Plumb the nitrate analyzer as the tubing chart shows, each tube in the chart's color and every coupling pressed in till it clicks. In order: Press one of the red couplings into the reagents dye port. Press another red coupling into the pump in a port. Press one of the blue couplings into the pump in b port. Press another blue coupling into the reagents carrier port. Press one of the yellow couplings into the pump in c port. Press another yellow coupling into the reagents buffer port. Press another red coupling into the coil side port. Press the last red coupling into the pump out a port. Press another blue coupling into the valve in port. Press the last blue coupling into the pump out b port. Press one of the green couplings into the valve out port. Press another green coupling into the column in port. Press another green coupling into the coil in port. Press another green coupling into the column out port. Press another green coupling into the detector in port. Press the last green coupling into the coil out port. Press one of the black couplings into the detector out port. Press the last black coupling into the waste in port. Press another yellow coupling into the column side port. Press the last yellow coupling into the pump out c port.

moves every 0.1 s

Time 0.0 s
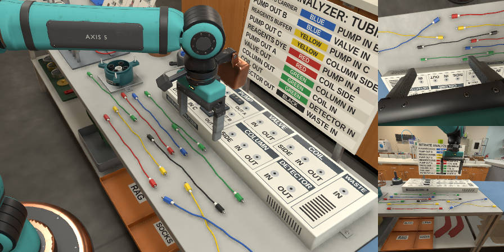C541 R506638414500600500437500578110

R499499500500500500460
R498499502500501500460
R497499504500503501460
R494499508500506501460
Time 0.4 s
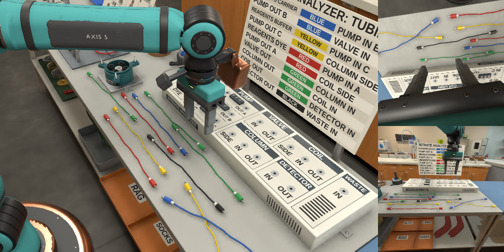C541 R506638415499600500439500579049

R491499511500509502470
R488500517500512503500
R486500523499515504500
R485501526499517505500
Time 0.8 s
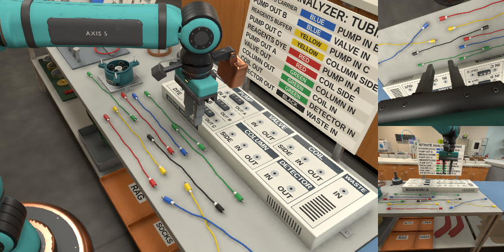C541 R502639422495600499452499588030

R484501527500518505500
R483502526500519506500
R483502527500519506500
R483502528500519506500
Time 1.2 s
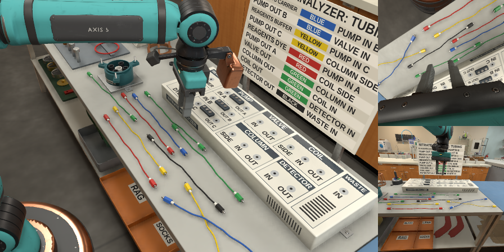C541 R497640432488599501475496597030

R482502528500519505500
R482502528500519505500
R482503527499519505500
R483503528500519506500
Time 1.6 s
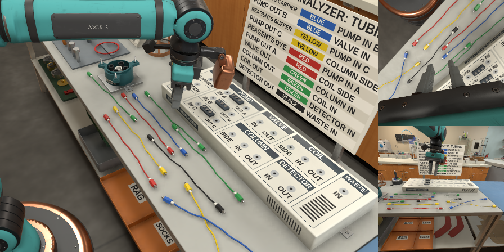C541 R491641442482598503499496600030

R483502528500519506500
R482501528500519505500
R481501527500519505500
R481502527500519505500
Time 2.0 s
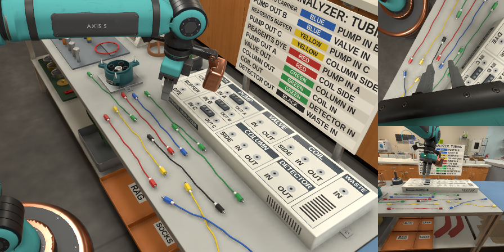C541 R484642452477597508524497597030

R482503526500518505500
R484503524500516505500
R487502520500514504500
R490502515500511503500
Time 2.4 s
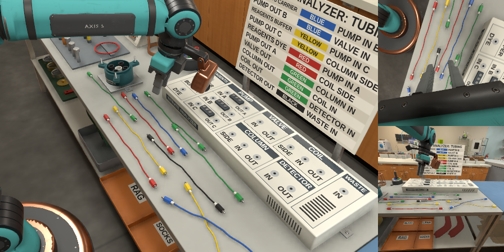C541 R479644461474596513543500590030

R493501511500508502500
R495501507500505502500
hold
hold
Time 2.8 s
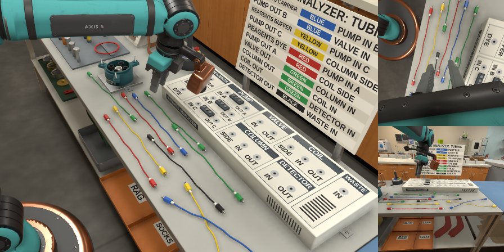C541 R478645463472595514548501587030

hold
hold
hold
R498498500
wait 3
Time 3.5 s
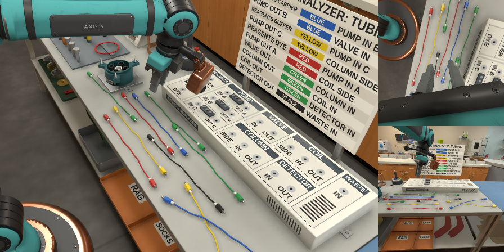C541 R478644463472595514548501588030

R497500503501501500503
R493502508501503501500
R488506515502504502495
R483510522502506502500
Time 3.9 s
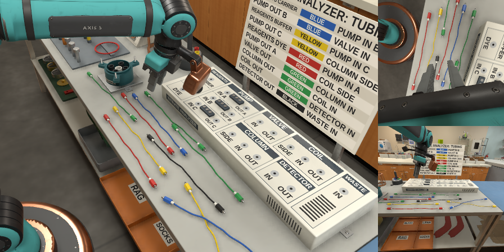C541 R475646467471594517551500586028

R478514531504508503500
R473517537504510504500
R472519541505511505500
R471520542505512505500
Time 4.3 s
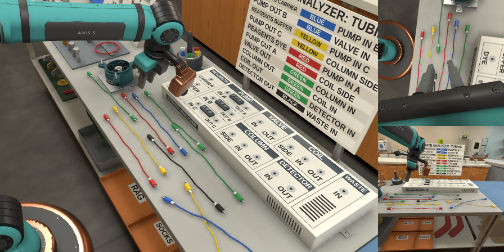C541 R467653480469592525562499579028

R471521542506512505500
R470522541506513505500
R471523542506512505500
R471523543505512505500
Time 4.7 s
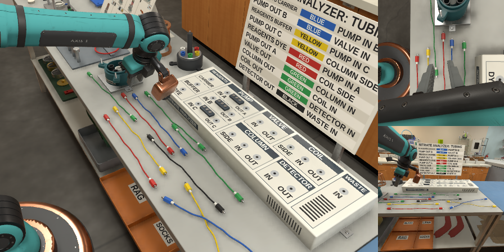C541 R456661496468588536573499568028

R471523543505512505500
R471521541505512505500
R475517535505510504500
R480514529504508503500
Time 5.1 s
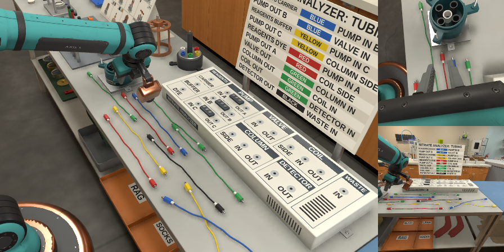C541 R447669510468584544582500558028

R486510521503506502500
R490507515502505502500
R495503508502503501500
hold
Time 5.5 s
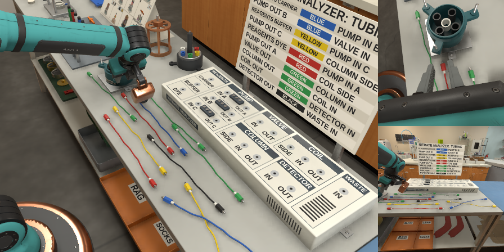C541 R444672515469582548585501553028

R499499500
hold
hold
R499502500500500500493
R499505500
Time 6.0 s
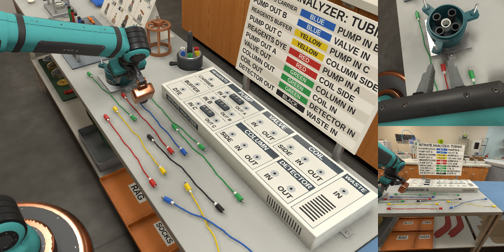C541 R444673515469582548585501553021

R499510500
R499513500
R498518500
R498521501
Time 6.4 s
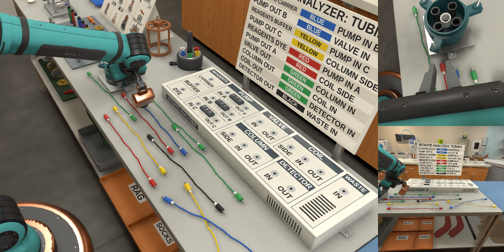C541 R443678515469582548585501553021

R498520501
R499517500
R498512499
R498508499
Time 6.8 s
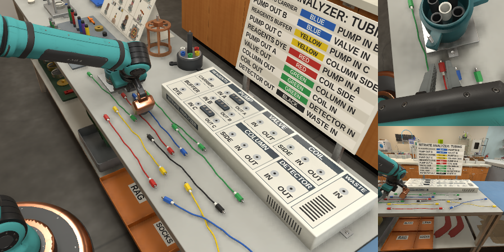C541 R443684516469582548585501553021

hold
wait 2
R499499499
R500500499499499499500
R500502499498499499500
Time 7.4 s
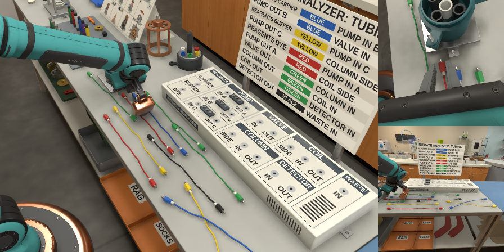C541 R443685516469582548584500554021

R500504500497500498500
R500505500496500498500
R500506500496500497500
R500506500496500497500
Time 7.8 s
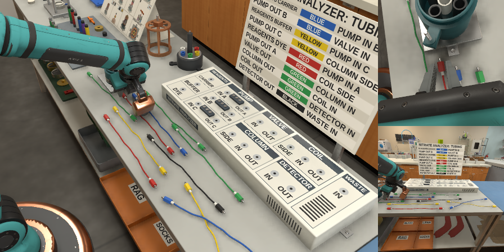C541 R443688516471585543584501554021

R500506500497500497500
R500504499497500498500
R500503499
hold
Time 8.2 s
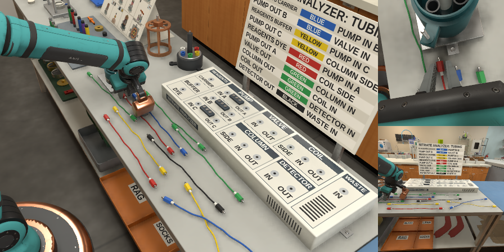C541 R443690516473587541584501554021

hold
hold
R500499499500500500479
hold
hold
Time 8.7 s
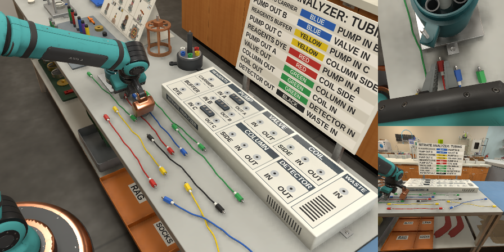C541 R443690516473587541584501554014

R499499500
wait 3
R499495499
R500489499
R500480499
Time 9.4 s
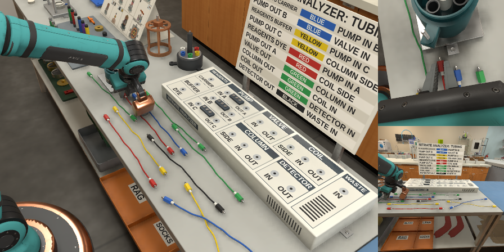C541 R443688516473587541584501554013

R500474498500499499500
R504467495498498498500
R511463492495496497500
R521463489492494495500
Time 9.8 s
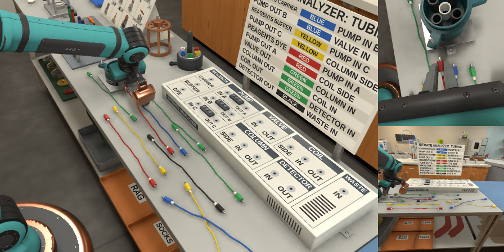C541 R445678514474589538583500556013

R527467487489492492500
R530473487487490490500
R529477488486489489500
R529482490486489488500
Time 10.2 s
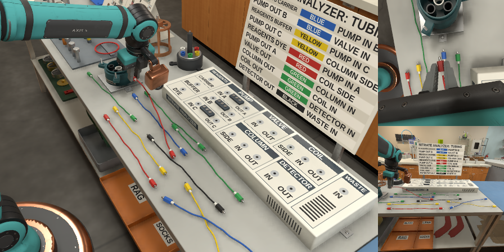C541 R455667510481596521576501565013

R528484491487489487500
R527487491488489487500
R526489492489489487500
R524490493489489486500
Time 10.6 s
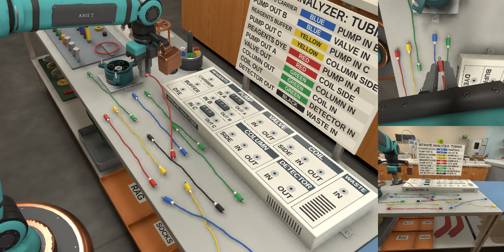C541 R465662507495600505567500575013

R523492495489488486500
R522493496490488486500
R521494497491488486500
R519495497491488486500
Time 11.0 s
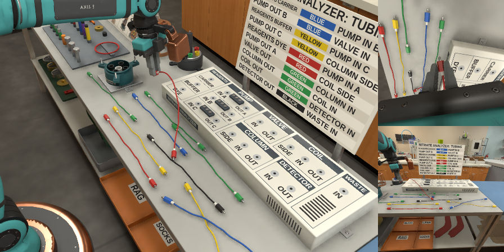C541 R474660505512599492555500584013

R517495498492488486500
R515497499493490488500
R512498499495492490500
R508499500496494492500
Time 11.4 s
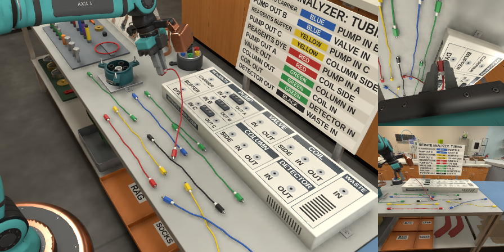C541 R480659505529595486543501590013

R505499499498496494500
R503499499499497497500
R501499499
hold
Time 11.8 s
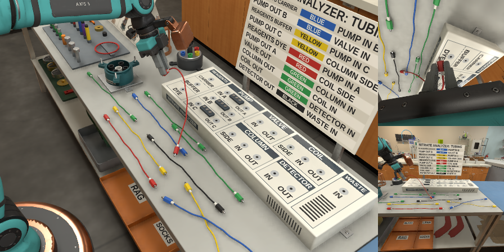C541 R481659505534593485539501592013

hold
hold
hold
hold
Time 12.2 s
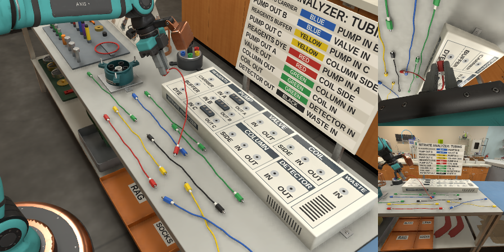C541 R481659505534593485539501592013

R501498499500500498500
R503498499499498496500
R505499499498497494500
R507499500497495492500
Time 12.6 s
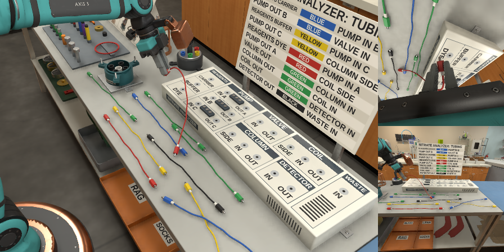C541 R482659505538591485537500593013

R509500501497494490500
R512501502497493488500
R513503501496492486500
R513504501496492485500
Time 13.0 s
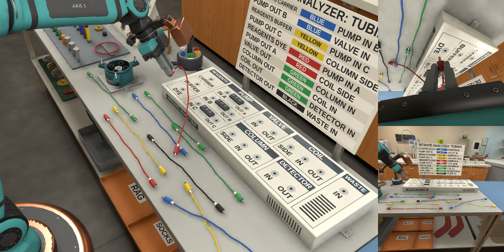C541 R486660506551584484529500596013

R512505500496492484500
R511505500497492484500
R510506501497493484500
R509507501497493484500
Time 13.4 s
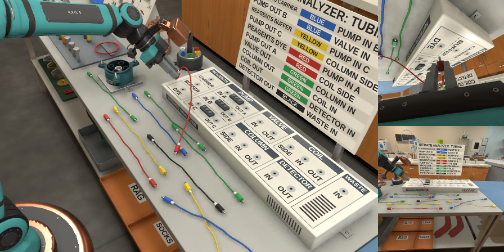C541 R491663506568572486520500598013

R508509500497494484500
R508510499497494484500
R506512500498496486500
R504513501498497488500
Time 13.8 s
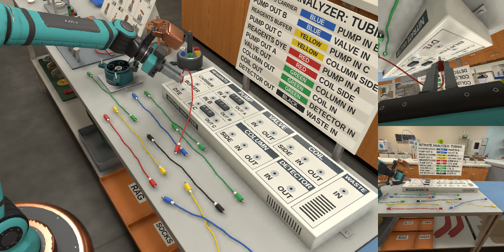C541 R494667506582557489513500599013

R502512502499498491500
R501508501500498493500
R500504500
hold
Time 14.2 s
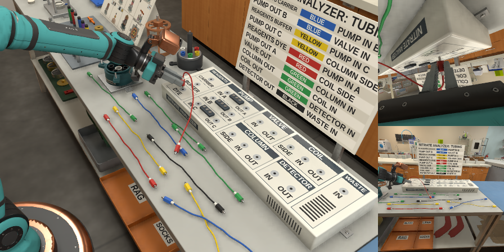C541 R495671507587548491511500599013

hold
hold
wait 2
R500499498
hold
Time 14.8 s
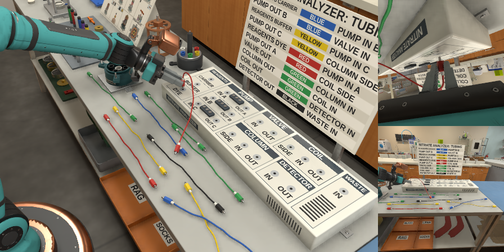C541 R495671507587548491510500599013

hold
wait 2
R499499498
R499500498
R499501498
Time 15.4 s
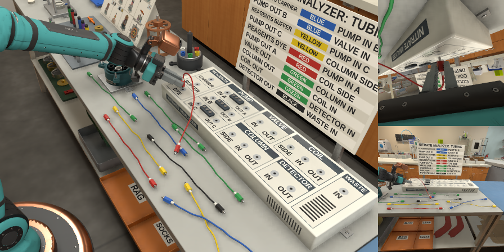C541 R495671506587548491510500599013

R499502499
R499503500
R499502500
R499502500
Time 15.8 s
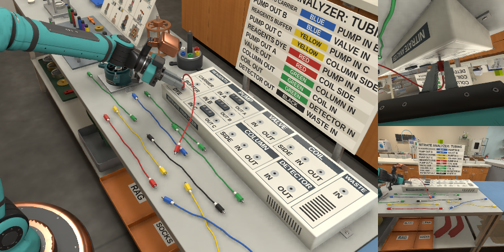C541 R495672506587548491510500599013

hold
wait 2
R499500499
R499501499
hold
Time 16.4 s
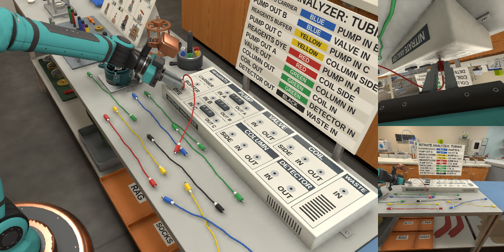C541 R495673506587548491510500599013

R499502498
hold
hold
R499500498499501501500
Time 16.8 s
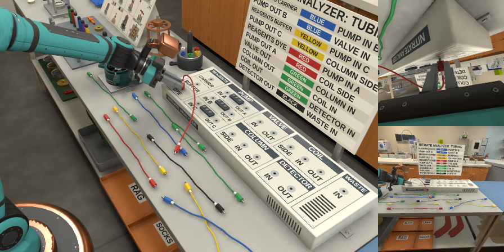C541 R495673506587548491510499599013

hold
hold
R499501498
R499502498
R499504499
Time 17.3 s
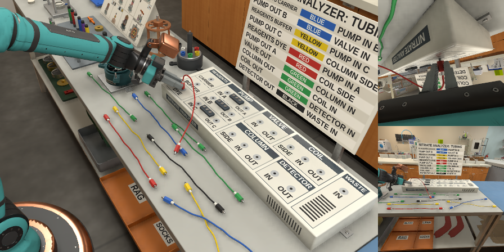C541 R495673506587548491511500599013

R499504499
R499505499
R499506499
R499506498
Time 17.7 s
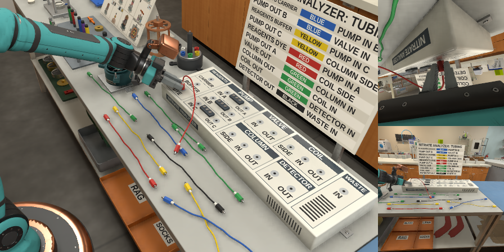C541 R495674506587548490511500599013

R499505498
hold
hold
R499505498
R499506498
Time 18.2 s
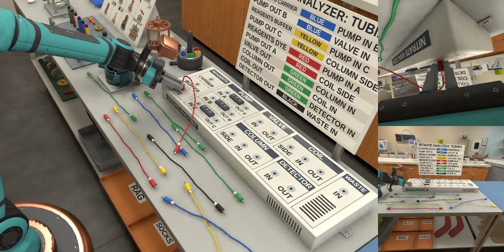C541 R495675506588547491511500599013

hold
hold
R499505498
R499503498
R499501498
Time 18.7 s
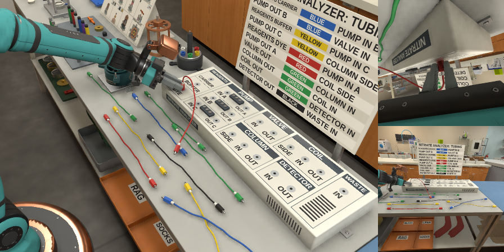C541 R495675506588547490511500599013

R500499498
R499498498
R499497499
hold
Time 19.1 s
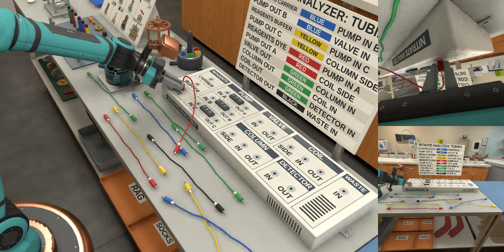C541 R495675506587549490511500599013

hold
R499496498
hold
R499495498
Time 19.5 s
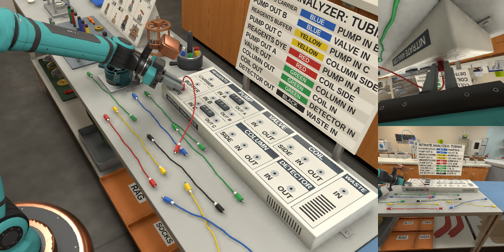C541 R495674506587549491511500599013

hold
hold
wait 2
R499495499
hold
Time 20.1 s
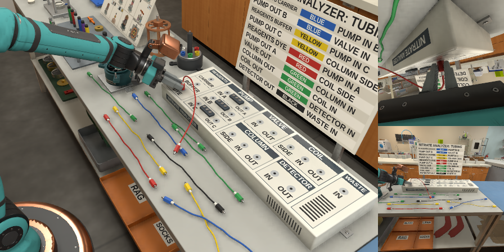C541 R495674506587549491511500599013

hold
hold
R499495498
R499493498
R499491498
